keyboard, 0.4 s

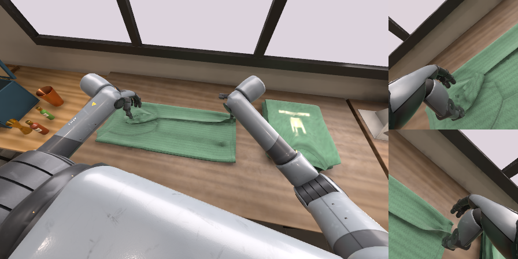R 182 530 440, -2 99 -12, 16 12 98, 61, tips 17 8 123, 27 85 125, 6 85 124, -16 85 121. L -289 525 438, -2 99 -12, -16 -12 -98, 60, tips 17 -8 124, 27 -85 124, 6 -85 124, -16 -85 121. Base. Head 20 58. Camera 614, 0 85 53, 100 0 0

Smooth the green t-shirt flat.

R> a2 f1 w9 k12 j2 L> d9 f1 w19 k12 j2
